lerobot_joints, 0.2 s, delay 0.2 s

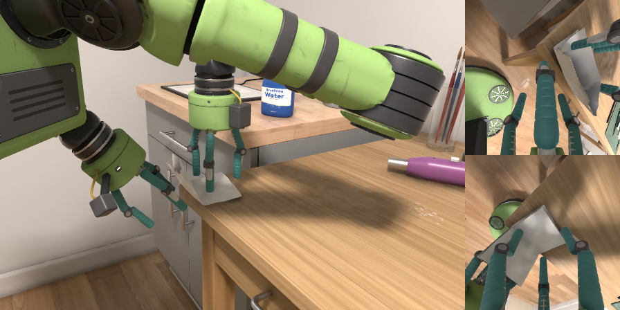R joints 37 65 -46 141 73 -102 -150, 313 -238 31, 0 0 -100, 59 -81 0, 70. L joints 59 -1 -106 125 -162 85 -15, 261 -169 -7, 39 -51 -77, 47 -61 64, 69. Torso joints 620. Camera -271 -408 286, 92 22 -33, 24 -97 1
{"right_j1.pos": 37.4, "right_j2.pos": 64.8, "right_j3.pos": -46.0, "right_j4.pos": 140.7, "right_j5.pos": 72.7, "right_j6.pos": -101.6, "right_j7.pos": -150.2, "right_grip.pos": 69, "left_j1.pos": 59.2, "left_j2.pos": -0.9, "left_j3.pos": -106.1, "left_j4.pos": 124.7, "left_j5.pos": -162.4, "left_j6.pos": 85.5, "left_j7.pos": -14.6, "left_grip.pos": 67, "t1.pos": 619.6}

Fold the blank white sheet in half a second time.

{"right_j1.pos": 37.4, "right_j2.pos": 64.8, "right_j3.pos": -46.0, "right_j4.pos": 140.1, "right_j5.pos": 72.6, "right_j6.pos": -101.4, "right_j7.pos": -150.7, "right_grip.pos": 69, "left_j1.pos": 59.2, "left_j2.pos": -0.8, "left_j3.pos": -106.2, "left_j4.pos": 124.7, "left_j5.pos": -162.5, "left_j6.pos": 85.4, "left_j7.pos": -14.6, "left_grip.pos": 68, "t1.pos": 619.6}
